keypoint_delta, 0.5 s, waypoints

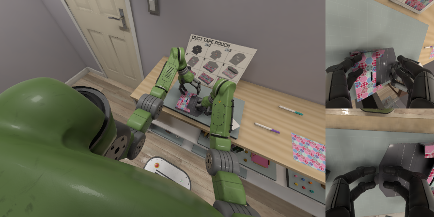R 265 620 372, -2 99 16, -90 -9 43, 13, tips 19 -14 131, 18 14 131, -18 14 131, -18 -17 131. L 190 563 483, 46 86 -22, 77 -51 -38, 80, tips 19 48 147, 18 -49 146, -18 -49 146, -18 48 147. Base. Camera 645, 0 85 53, 100 0 0

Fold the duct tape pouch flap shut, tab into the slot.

R499502501499500501498500500t500500500i500501500m500501500r500508498 L499511500505494496500502498t500499500i500498501m500486500r500500500 B500500500
